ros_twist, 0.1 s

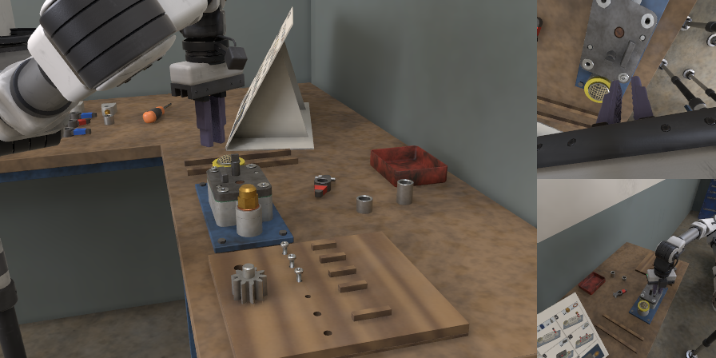R 510 36 126, 0 -1 -100, -82 -57 0, 15. Base. Camera 400 -822 383, 21 91 -36, 97 -24 -3

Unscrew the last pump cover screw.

twist: {linear: {x: 0.000, y: 0.022, z: -0.113}, angular: {x: 0.03, y: -0.01, z: -0.88}}
gripper: {position: 0.015}
cmd_vel: {linear: {x: 0.000, y: 0.000}, angular: {z: 0.00}}
